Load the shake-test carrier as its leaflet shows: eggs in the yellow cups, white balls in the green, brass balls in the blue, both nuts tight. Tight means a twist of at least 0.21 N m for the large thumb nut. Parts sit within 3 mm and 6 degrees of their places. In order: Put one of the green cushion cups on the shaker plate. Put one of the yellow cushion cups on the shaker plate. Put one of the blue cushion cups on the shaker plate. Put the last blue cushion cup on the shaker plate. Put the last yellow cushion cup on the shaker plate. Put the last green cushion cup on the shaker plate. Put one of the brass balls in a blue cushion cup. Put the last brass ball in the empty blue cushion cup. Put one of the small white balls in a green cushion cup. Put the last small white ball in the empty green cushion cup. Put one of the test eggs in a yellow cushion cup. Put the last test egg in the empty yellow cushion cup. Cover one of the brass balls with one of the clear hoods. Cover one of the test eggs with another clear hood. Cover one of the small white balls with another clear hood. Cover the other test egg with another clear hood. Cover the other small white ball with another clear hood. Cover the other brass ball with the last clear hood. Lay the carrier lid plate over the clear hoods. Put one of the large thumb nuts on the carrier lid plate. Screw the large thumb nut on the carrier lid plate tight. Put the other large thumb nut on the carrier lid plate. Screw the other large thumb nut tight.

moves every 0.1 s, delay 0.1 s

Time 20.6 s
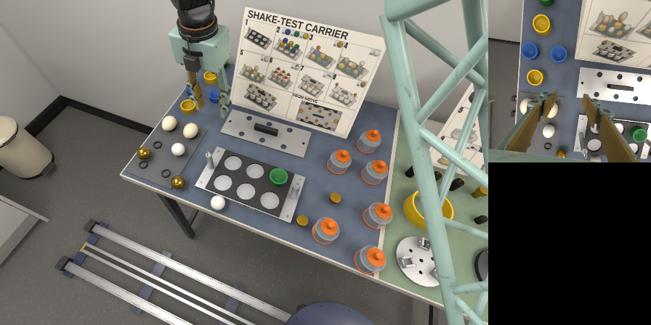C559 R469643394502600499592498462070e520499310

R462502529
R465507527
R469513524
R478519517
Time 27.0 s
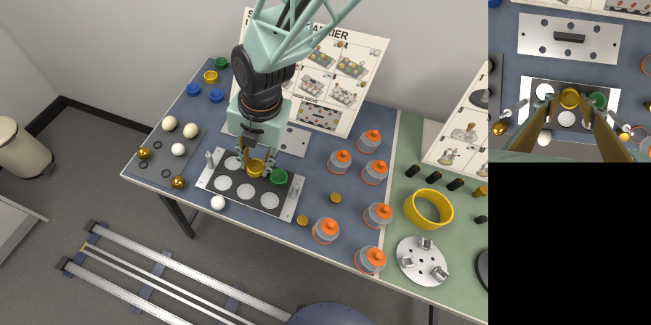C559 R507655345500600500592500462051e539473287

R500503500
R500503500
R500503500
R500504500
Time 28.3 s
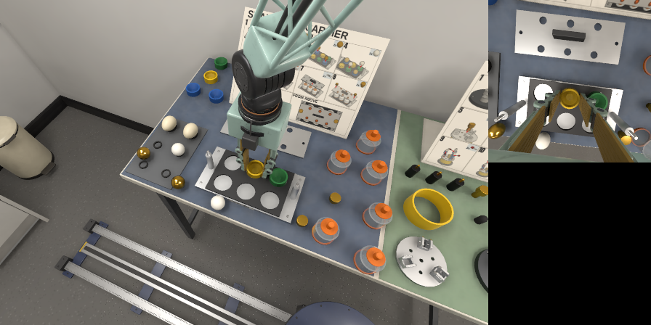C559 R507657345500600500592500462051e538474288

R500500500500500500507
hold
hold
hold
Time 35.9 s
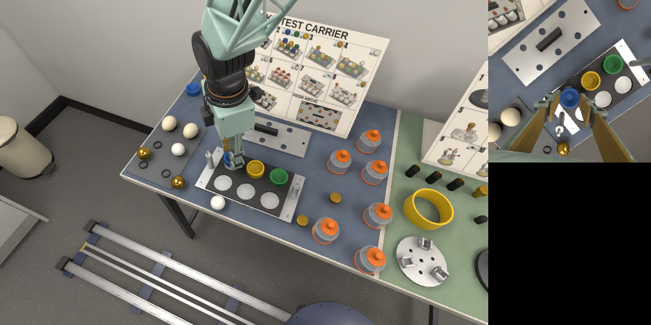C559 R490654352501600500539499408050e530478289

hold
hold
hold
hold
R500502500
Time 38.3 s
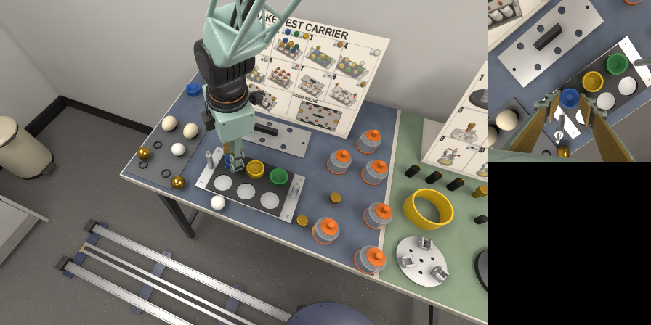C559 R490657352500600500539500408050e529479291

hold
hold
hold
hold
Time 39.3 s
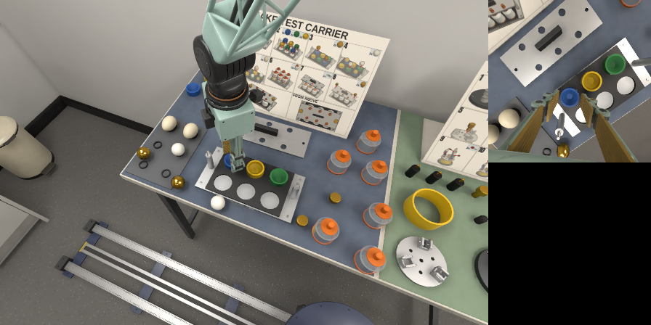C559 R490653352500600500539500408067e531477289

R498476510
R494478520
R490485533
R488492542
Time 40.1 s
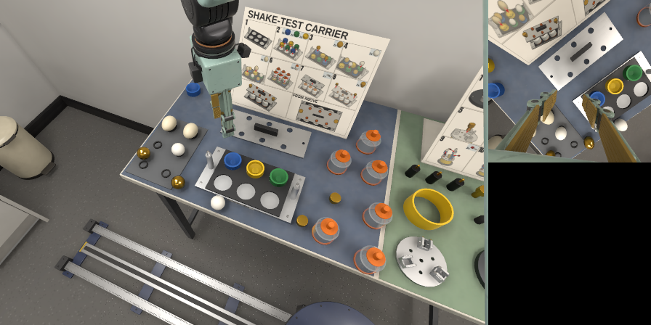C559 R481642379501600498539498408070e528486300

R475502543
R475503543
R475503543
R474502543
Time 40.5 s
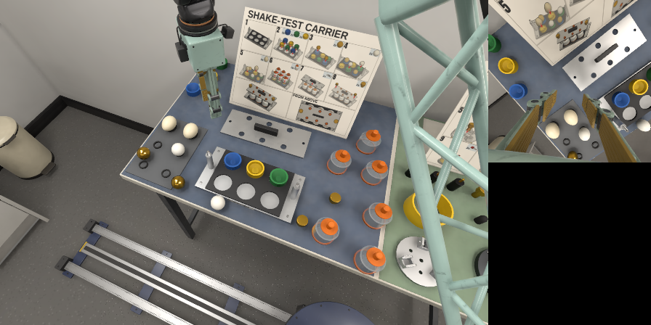C559 R469643400501600498539497408070e522499311

R475502543
R476503543
R475503543
R475503542
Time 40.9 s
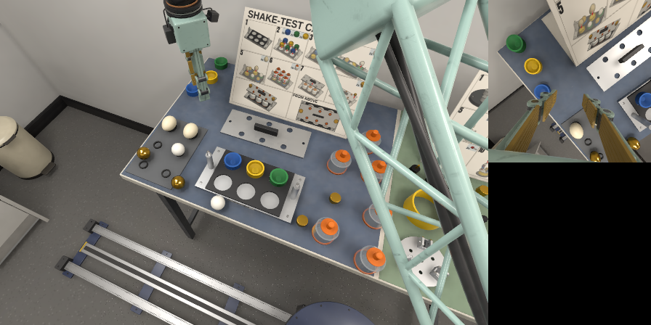C559 R459643418501600498539497408070e515515323

R477508539
R480515535
R486524524
R492529513
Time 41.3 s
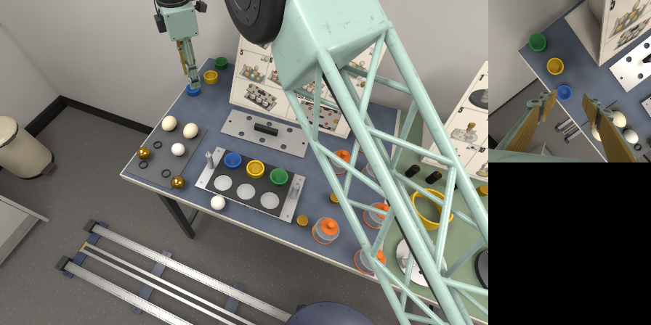C559 R452650430501600498539497408070e509534333

R497528505
R499525502
R500518500
R500512500
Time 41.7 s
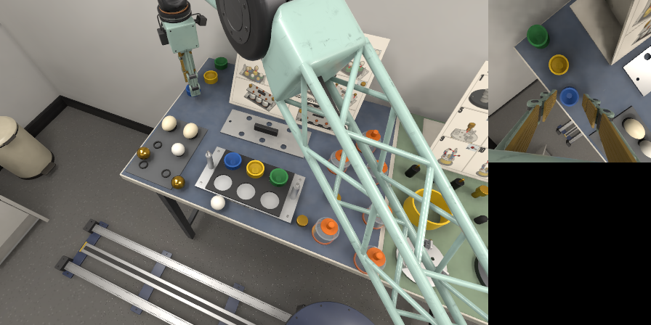C559 R451658431501600499539499408070e508538335

R500506500
R500502500
hold
R500500500500500500476
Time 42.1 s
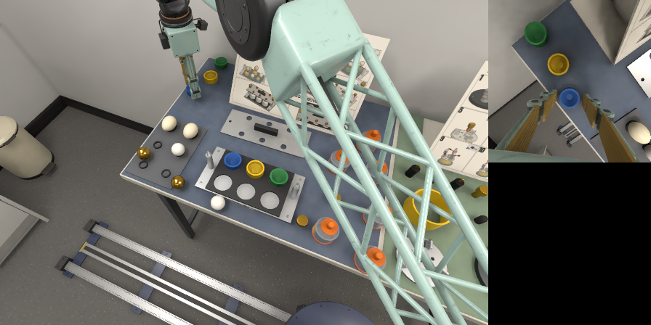C559 R451660431500600500539500408070e508538334

hold
hold
hold
hold
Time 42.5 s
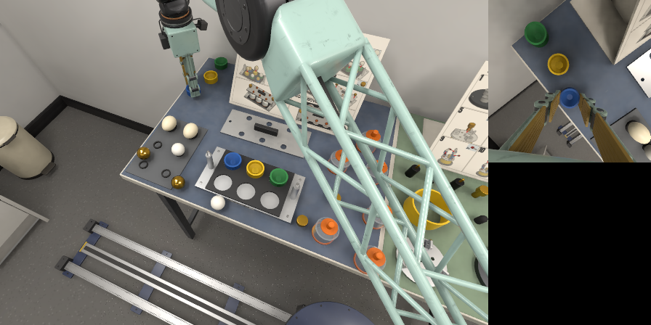C559 R451660431500600500539500408050e508538334

hold
R500494500
R500487500
R500478500
R501473499
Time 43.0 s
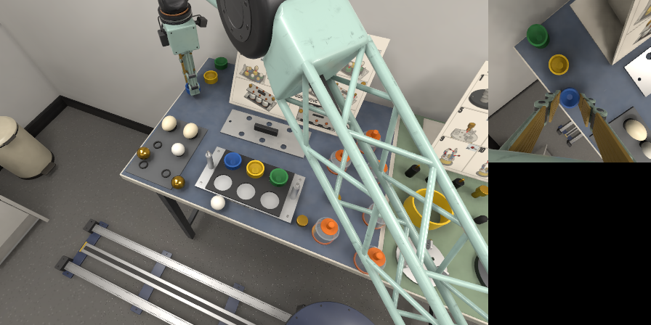C559 R451655431500600500539500408050e509536333

R504467493
R509466486
R516475476
R523487468
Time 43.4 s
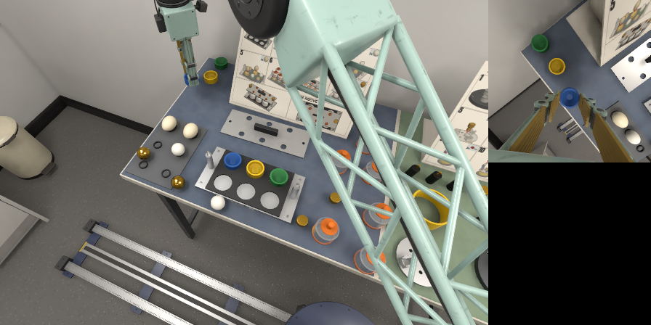C559 R456642423500600501539501408050e512523327

R525496463
R525497462
R524499463
R524499463
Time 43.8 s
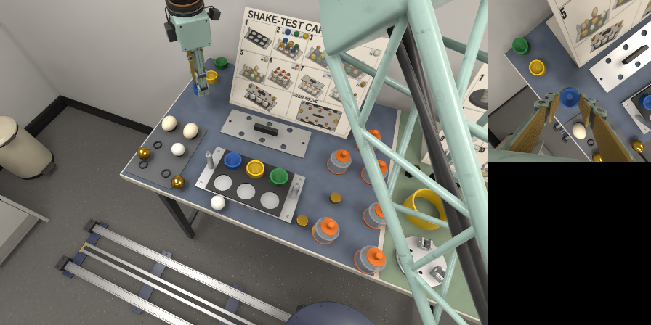C559 R467641407499600501539502408050e520505316

R524500463
R525500463
R525499463
R525499463
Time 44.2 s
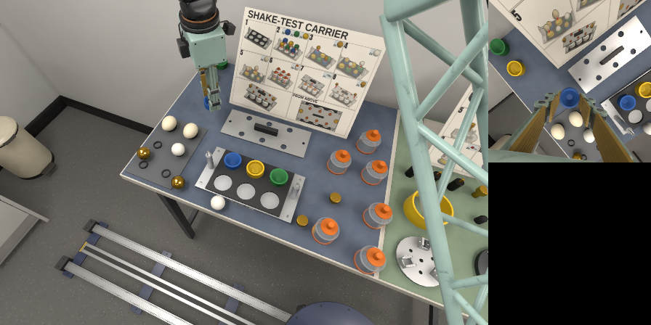C559 R477641391499600501539501408050e526492306

R524499463
R524499464
R524499464
R524500464
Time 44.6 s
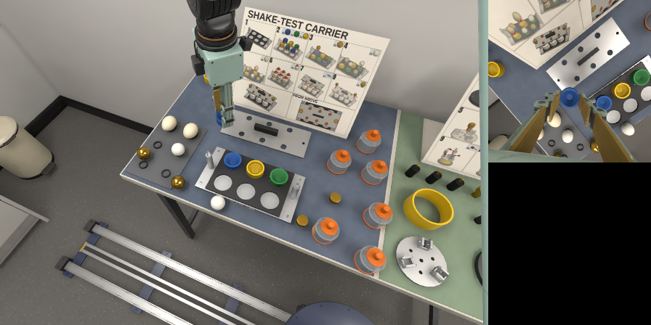C559 R486641377499600501539502408050e532482297

R524501462
R523500462
R522501462
R521502462
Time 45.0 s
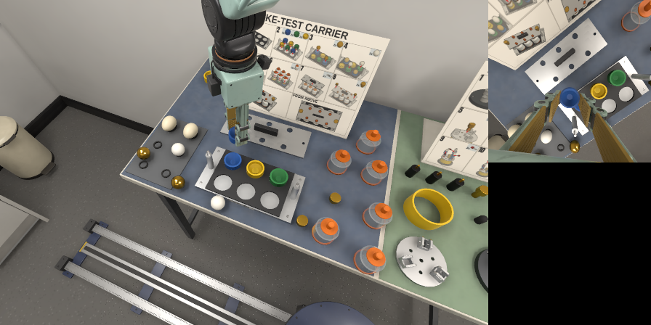C559 R497642359499600501539501408050e538474287

R521503461
R521503461
R521502461
R521502462
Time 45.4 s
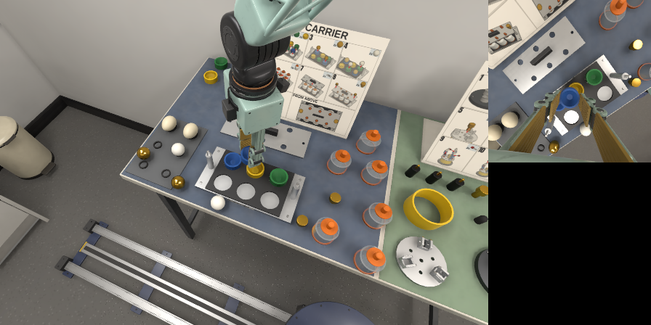C559 R505643344500600501539501408050e543467278

R521502462
R521503462
R519507464
R516512470
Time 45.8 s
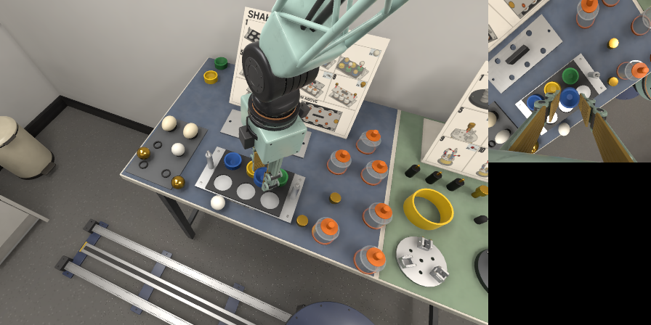C559 R514646326500600501539501408050e547463270

R511518480
R507520488
R503518495
R501513498
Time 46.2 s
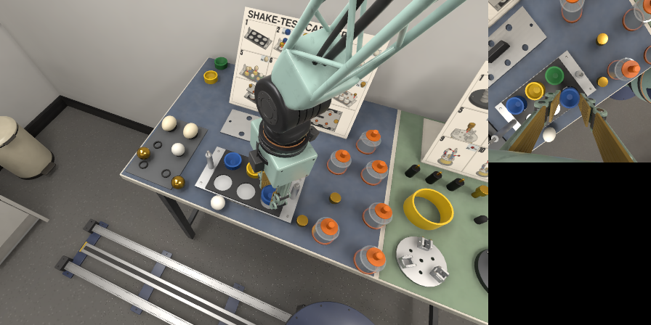C559 R517653321500600499539499408050e545464273

R500507500
hold
hold
hold
hold
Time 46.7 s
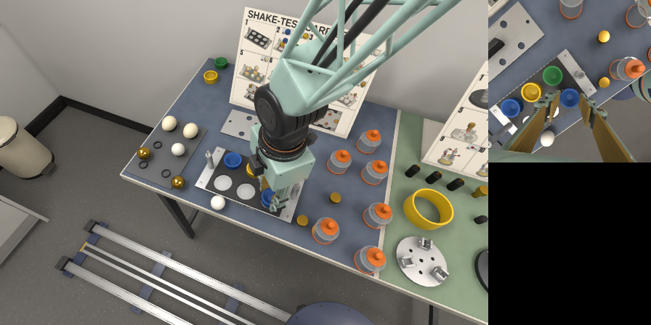C559 R517654321500600500539499408050e544465274

hold
R499501501
R499503501
hold
R500503500
R500503500
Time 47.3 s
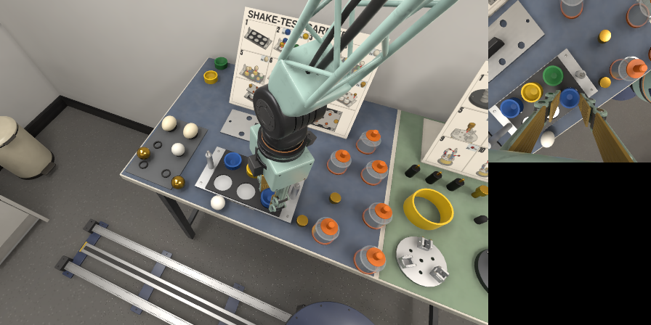C559 R516655322500600499539499408050e543466275

R500503500
R500503500
hold
hold
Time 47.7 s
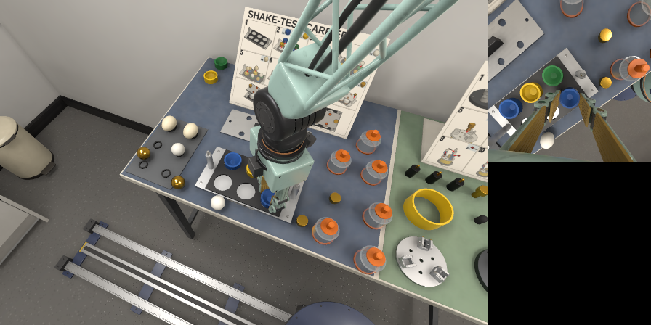C559 R516657322500600500539500408050e543467276

hold
R500500500500500500514
R500500500500500500508
hold
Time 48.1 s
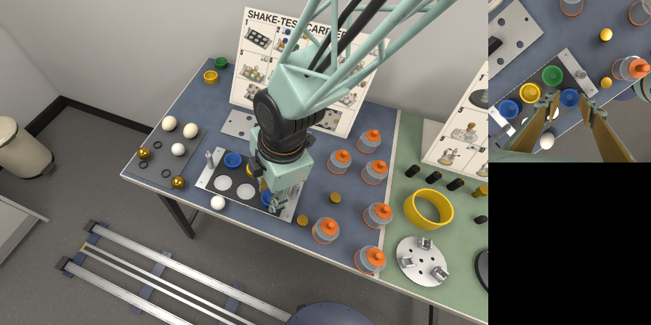C559 R516657322500600500539500408054e543467276

hold
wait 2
R500495500
R500489500500500500512
R500483500
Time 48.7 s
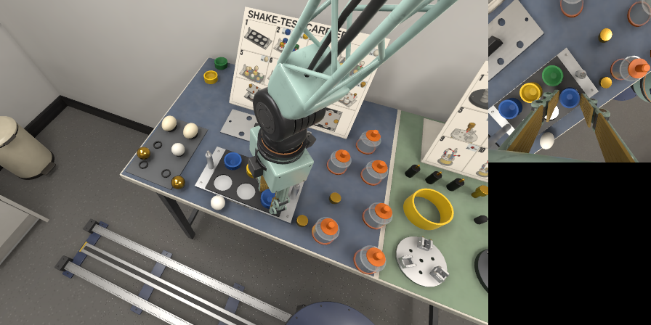C559 R516654322500600500539500408058e544465274

R499479503
R495477510
R489478518
R482486530500499500500
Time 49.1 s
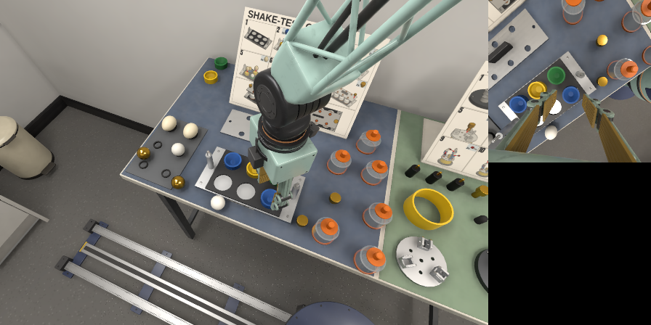C559 R514645326500600500539500408070e547462269

R478494538500497500500
R476499543500495500500
R476499544500493500500
R476499544501491501500
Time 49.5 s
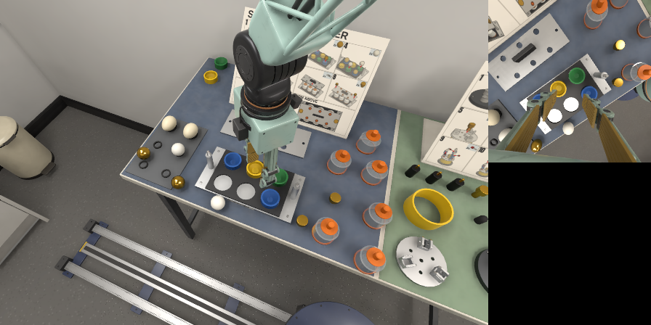C559 R506643340501600499544499410070e542468278

R476500544501491501500
R476500543502490501500
R475500542502489501500
R475500541502489501500
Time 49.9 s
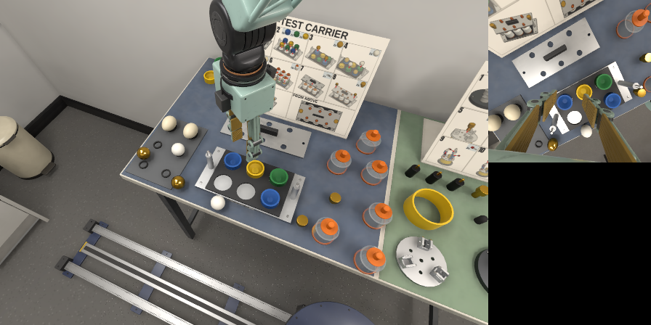C559 R495642361501600498558498418070e536475289

R475501542502489501500
R476501542502488501500
R475501542502488501500
R475501542502488501500
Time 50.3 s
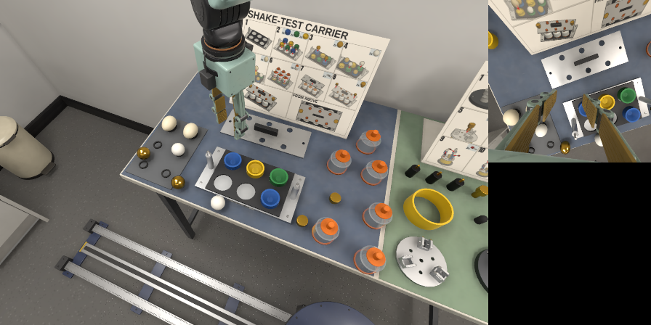C559 R486642377501600498570498428070e530485300

R475502541502488501500
R475502541502488502500
R474502542502488502500
R474502542502489501500
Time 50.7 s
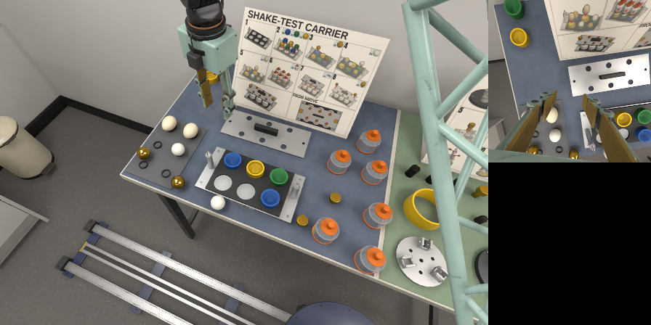C559 R474642396501600498583498444070e524497310

R474502542502490501500
R478502544502491501500
R483502546502491501500
R490502548502492502500
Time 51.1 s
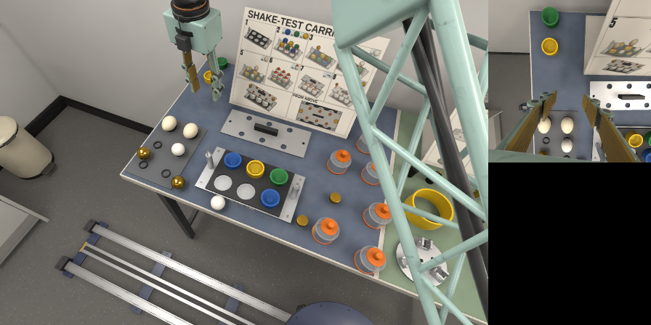C559 R465642415502600498590498456070e518512322

R497502549502494502500
R502502549502496501500
R503505549
R503509545
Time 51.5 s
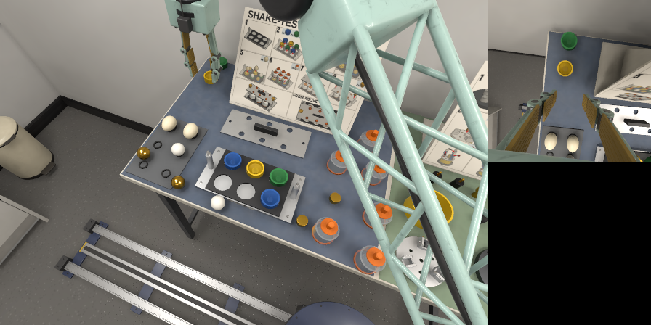C559 R465643433501600498592498462070e517530335

R503516539
R501525527
R501531515
R500529505
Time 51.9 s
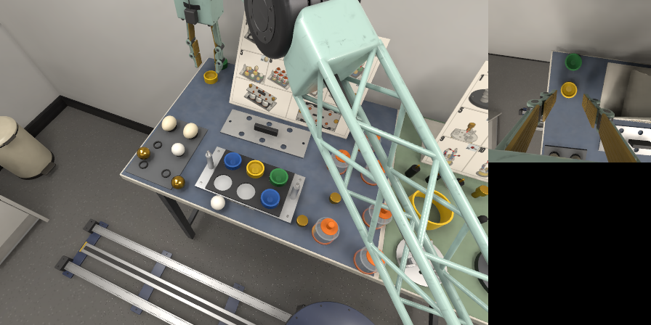C559 R466650447501600498592498462070e517548344

R500523502
R500517500
R499512500
hold
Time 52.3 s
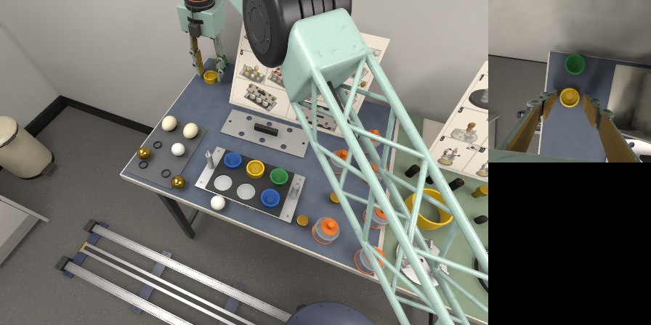C559 R466660448501600499592499462070e516549345

R500502500
hold
R500500500500500501475
hold
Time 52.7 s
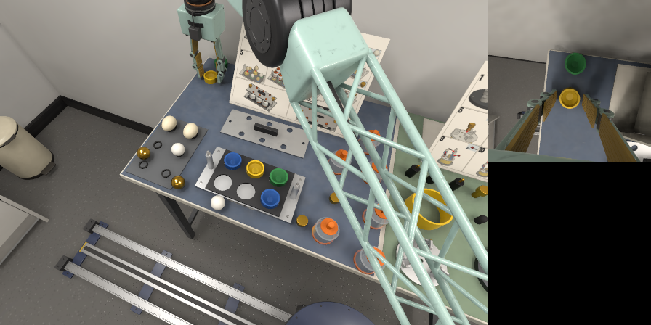C559 R466660448500600500592500462070e517549344

R500500500500500500500
hold
hold
hold
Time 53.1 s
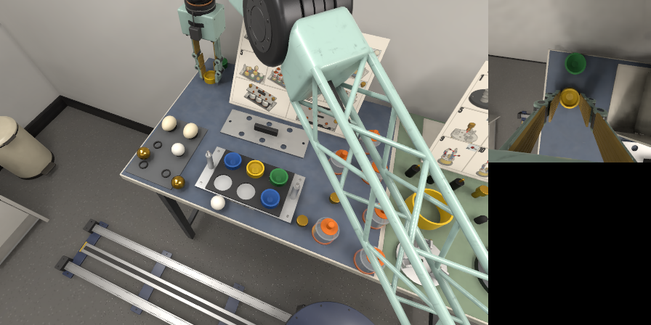C559 R466660448500600500592500462050e517549344

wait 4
R500494500
R500486500
R500477500
R500472499
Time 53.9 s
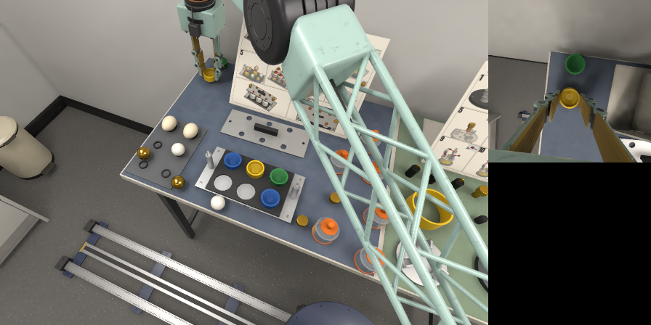C559 R466655448500600500592500462050e517546343

R499467491
R499465480500499500500
R498475468500496500500
R497488459499493499500
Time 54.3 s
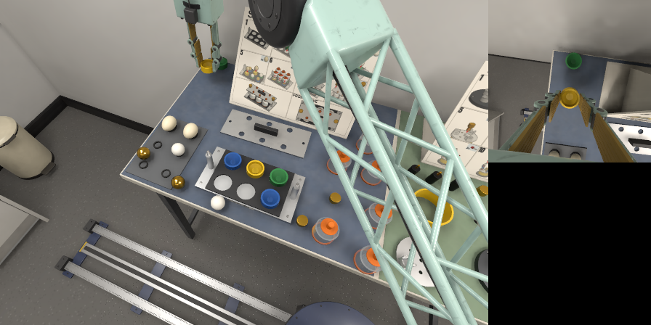C559 R465642438499600501594501466050e518532336

R497497454499492499500
R497498454499491499500
R501498454498490499500
R505499456498489499500
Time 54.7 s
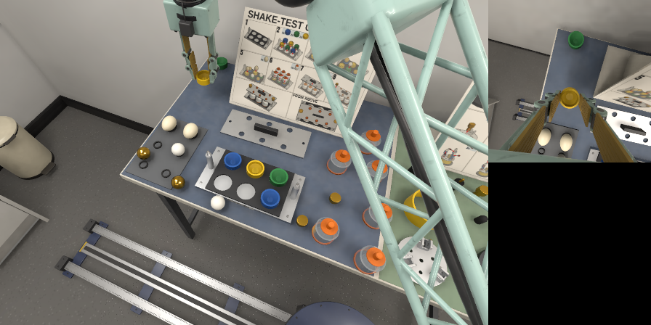C559 R465641420500600502597500477050e518513323

R512498457498488500500
R517498458498487500500
R522498460498487500500
R525499461498487499500
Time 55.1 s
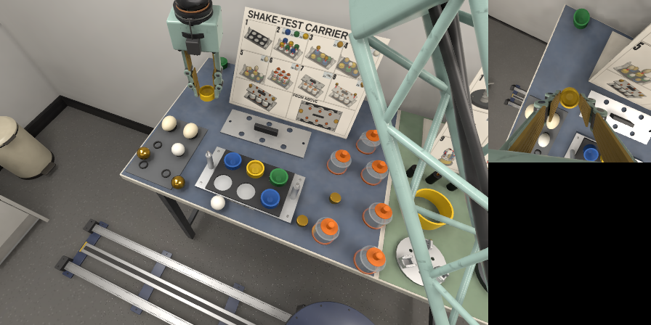C559 R471641402499600502600501496050e523498311

R526499461497488499500
R525500462497488499500
R525500462498487498500
R526500462498488498500
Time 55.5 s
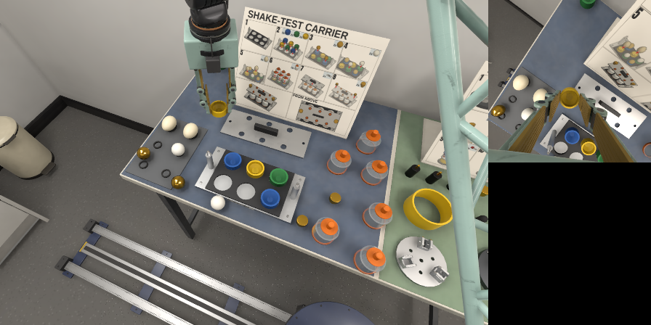C559 R482641386499600501599501515050e530487302

R526500462498489499500
R525500462498489499500
R521500460498490499500
R515501458499491499500
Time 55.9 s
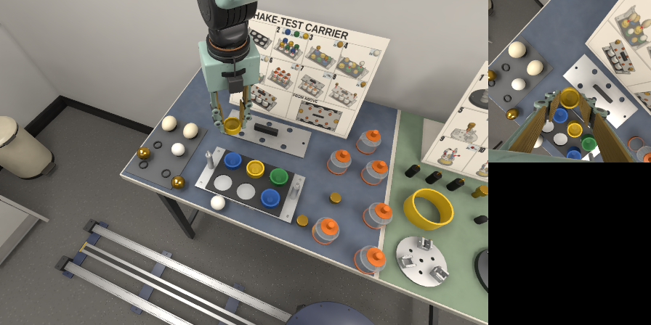C559 R493641366499600501595500532050e536477292

R504502457499493499500
R494503457498495498500
R487503457
R484505458498499499500
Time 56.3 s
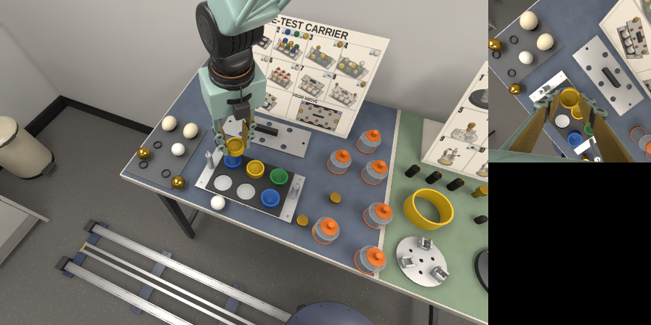C559 R491643350501600501592499538050e535472282

R484508461
R485513468
R489519478
R493522487
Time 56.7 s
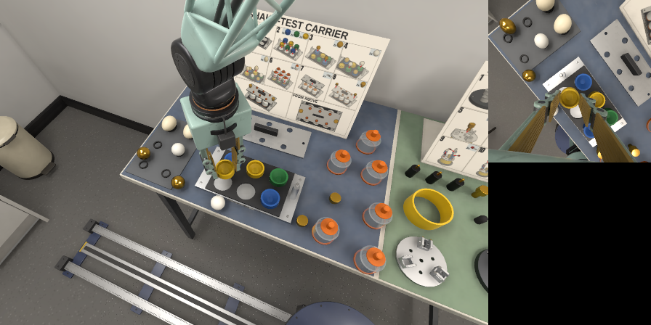C559 R485649336501600501592498539050e529471277

R496520495
R498514498
R500507500
hold
